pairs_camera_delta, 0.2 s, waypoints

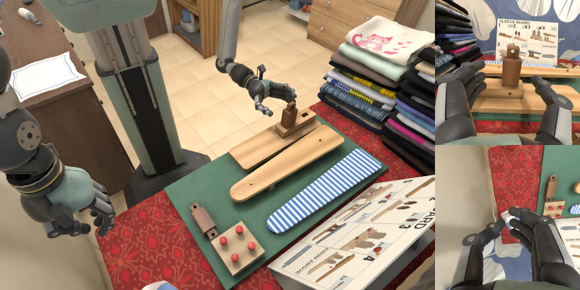R -224 139 472, 7 64 77, 83 -46 31, 6, tips 0 -13 145, 23 11 146, 0 11 146, -23 11 146. L 216 -133 906, 54 61 -57, -83 46 -30, 82, tips 0 53 145, 23 -47 147, 0 -47 146, -23 -47 147. Camera 730, -6 -64 -76

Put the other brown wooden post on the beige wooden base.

R: position x=+0 y=+0 z=+0 grip=+1 thumb thumb_x=+0 thumb_y=+0 thumb_z=+0 index index_x=+0 index_y=+0 index_z=+0 middle middle_x=+0 middle_y=+0 middle_z=+0 ring ring_x=+0 ring_y=+0 ring_z=+0 | L: position x=-19 y=+8 z=-9 rotation rx=+0.0 ry=+0.0 rz=+0.0 grip=-14 thumb thumb_x=+0 thumb_y=-9 thumb_z=+0 index index_x=+0 index_y=+5 index_z=+0 middle middle_x=+0 middle_y=+6 middle_z=+0 ring ring_x=+0 ring_y=+4 ring_z=+0
